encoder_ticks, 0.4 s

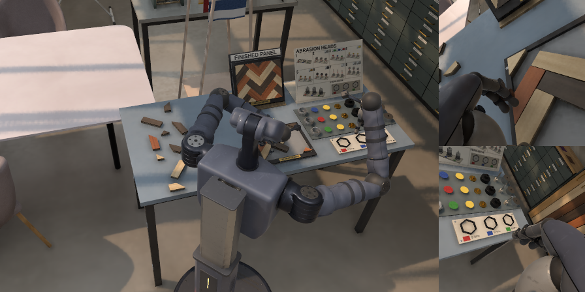R joints 77 36 -30 99 51 -115 32, 572 -255 360, 0 0 -100, 100 0 0, 96, tips 15 -12 123, 21 106 124, 4 106 125, -13 107 122, -28 104 102. L joints 90 19 -107 102 65 -104 147, 506 106 61, 1 0 -100, -47 -88 0, 48, tips 15 -15 124, 24 -78 125, 6 -78 125, -10 -40 66, -21 -39 60. Torso joints 703. Base. Camera -859 -387 1530, 61 34 -72, 52 -85 5
2925,2454,1710,3169,2633,736,2417,96,15,-12,123,21,106,124,4,106,125,-13,107,122,-28,104,102,3070,2264,828,3208,2787,865,3715,48,15,-15,124,24,-78,125,6,-78,125,-10,-40,66,-21,-39,60,703,0,0,2048

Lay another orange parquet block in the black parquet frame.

2926,2454,1710,3168,2633,736,2416,96,15,-12,123,21,106,124,4,106,125,-13,107,122,-28,104,102,3088,2436,784,3426,2801,838,3839,49,15,-15,124,24,-78,125,6,-78,125,-10,-41,65,-21,-39,60,702,0,0,2048
